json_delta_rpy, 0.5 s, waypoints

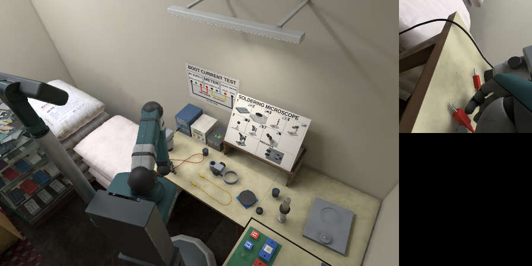R 437 86 822, 29 -30 -91, 73 68 1, 12, tips 17 28 106, 18 66 108, 6 43 74. Base. Camera -416 -466 2156, 64 26 -72, 28 -96 -9

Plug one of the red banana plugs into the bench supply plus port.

{"arm": {"position": {"x": -1.1, "y": 0.6, "z": -4.1}, "rotation": {"roll": 0.2, "pitch": 0.2, "yaw": -0.2}, "thumb": {"thumb_x": 0.0, "thumb_y": 0.1, "thumb_z": -0.5}, "index": {"index_x": -0.3, "index_y": -0.4, "index_z": 0.5}, "middle": {"middle_x": 0.0, "middle_y": 0.1, "middle_z": 0.1}}, "base": {"forward": -0.8, "left": 0.0, "turn_left": 0.0}}
